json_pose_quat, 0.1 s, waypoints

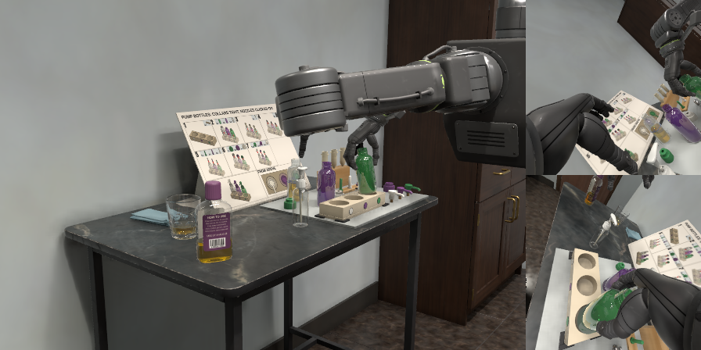R 448 -118 127, -9 -12 -99, 64 76 -15, 44, tips 12 10 104, 20 66 106, 5 67 105, -8 35 48, -18 35 44. L 476 136 220, 47 -43 -77, -57 51 -64, 80, tips 13 7 104, 18 -86 105, 3 -85 106, -11 -86 103, -24 -86 87. Base. Camera -310 1153 397, 65 -73 -20, -75 -66 -1
{"right": {"position": [0.448, -0.118, 0.127], "rotation": [0.021, -0.341, -0.937, 0.073], "gripper": 0.044, "thumb": [0.012, 0.010, 0.104], "index": [0.020, 0.066, 0.106], "middle": [0.005, 0.067, 0.105], "ring": [-0.008, 0.035, 0.048], "little": [-0.018, 0.035, 0.044]}, "left": {"position": [0.476, 0.136, 0.220], "rotation": [0.137, -0.383, 0.858, -0.312], "gripper": 0.080, "thumb": [0.013, 0.007, 0.104], "index": [0.018, -0.086, 0.105], "middle": [0.003, -0.085, 0.106], "ring": [-0.011, -0.086, 0.103], "little": [-0.024, -0.086, 0.087]}, "base": [0.000, 0.000, 0.000]}

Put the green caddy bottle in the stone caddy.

{"right": {"position": [0.451, -0.115, 0.123], "rotation": [0.026, -0.341, -0.937, 0.075], "gripper": 0.029, "thumb": [0.013, 0.018, 0.104], "index": [0.020, 0.063, 0.105], "middle": [0.006, 0.062, 0.104], "ring": [-0.008, 0.035, 0.049], "little": [-0.017, 0.034, 0.045]}, "left": {"position": [0.476, 0.135, 0.221], "rotation": [0.137, -0.383, 0.858, -0.313], "thumb": [0.013, 0.007, 0.105], "middle": [0.004, -0.086, 0.106], "ring": [-0.011, -0.086, 0.102], "little": [-0.023, -0.086, 0.087]}}
